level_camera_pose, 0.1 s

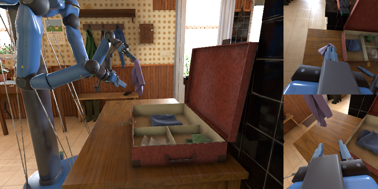R -133 174 944, 53 54 65, 77 2 -64, 50. L -57 26 1130, 73 69 -5, -7 0 -100, 2. Base. Camera 388, -1 24 97, 100 2 0
R467544486553554565577502436050 L486506532573569495493500400002 B500500500

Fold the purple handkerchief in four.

R469542492548548573583502444050 L486506532573569495493500400006
